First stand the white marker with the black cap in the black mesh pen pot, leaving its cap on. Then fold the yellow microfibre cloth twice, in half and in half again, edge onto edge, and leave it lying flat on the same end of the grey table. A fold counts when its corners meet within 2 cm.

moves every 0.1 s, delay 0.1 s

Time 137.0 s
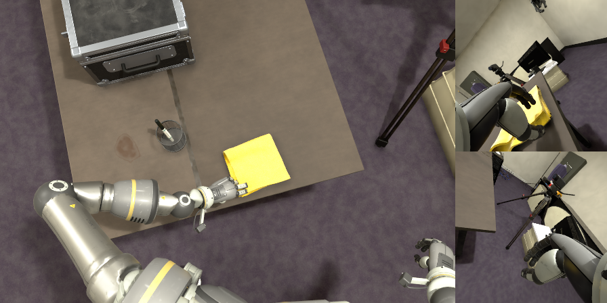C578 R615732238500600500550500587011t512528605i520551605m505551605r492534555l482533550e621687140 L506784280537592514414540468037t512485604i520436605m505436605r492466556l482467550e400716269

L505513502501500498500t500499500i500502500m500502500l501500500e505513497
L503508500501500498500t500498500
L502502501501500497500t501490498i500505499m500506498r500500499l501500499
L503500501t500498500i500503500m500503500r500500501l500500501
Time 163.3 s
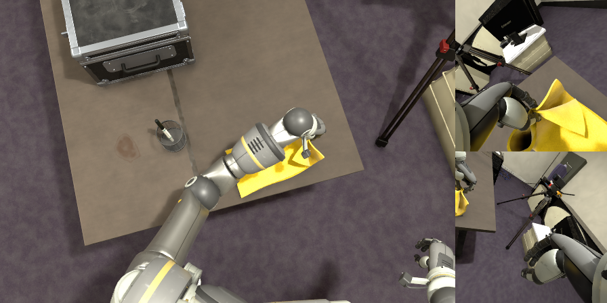C578 R615732238500600500550500587011t512528605i520551605m505551605r492534555l482533550e621687140 L559771320481598492408480465000t516467604i521452606m503458603r492464547l482465543e482741275

hold
hold
hold
L499500501
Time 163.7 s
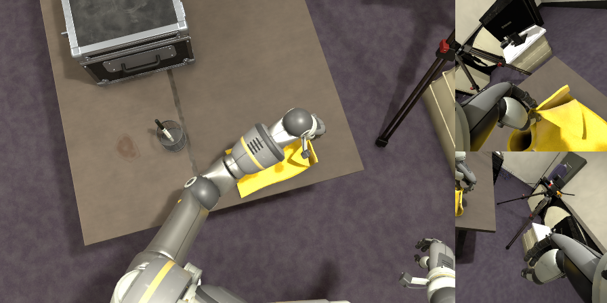C578 R615732238500600500550501587011t512528605i520551605m505551605r492534555l482533550e621687140 L559771320481598493408480465000t516467604i521452606m503458603r492464547l482465543e482741275

hold
hold
hold
hold
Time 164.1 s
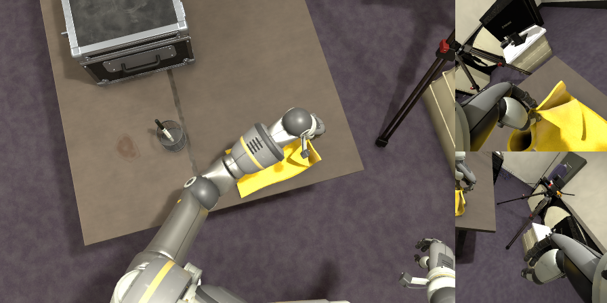C578 R615732238500600500550501587011t512528605i520551605m505551605r492534555l482533550e621687140 L558771320482598493408480465000t516467604i521452606m503458603r492464547l482465543e482741275

hold
hold
hold
hold
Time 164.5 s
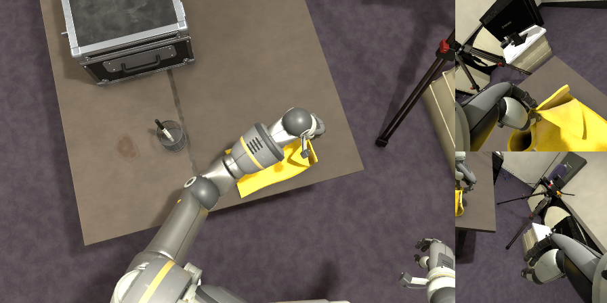C578 R615732238500600500550501587011t512528605i520551605m505551605r492534555l482533550e621687140 L558771320482598493408480465000t516467604i521452606m503458603r492464547l482465543e482741275

hold
hold
hold
hold
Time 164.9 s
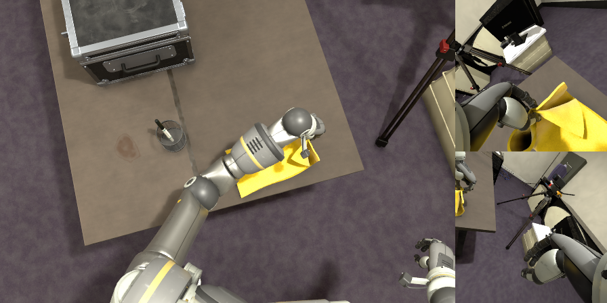C578 R615732238500600500550501587011t512528605i520551605m505551605r492534555l482533550e621687140 L558771320482598493408480465000t516467604i521452606m503458603r492464547l482465543e482741275

hold
hold
hold
L494490497501500499500
L487480495501500497500
